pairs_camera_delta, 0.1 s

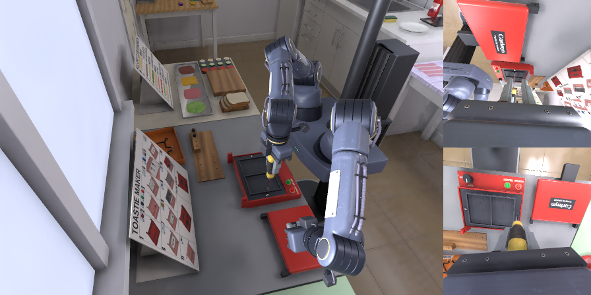R 168 62 910, 2 72 69, 38 64 -67, 29. L 203 219 762, -13 4 99, -98 14 -14, 18. Base. Camera 1691, -1 -73 -69

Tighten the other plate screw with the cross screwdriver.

R: position x=+0 y=+2 z=+2 grip=-29 | L: position x=+0 y=+0 z=+0 | base forward=+0 left=+0 turn_left=+0.0
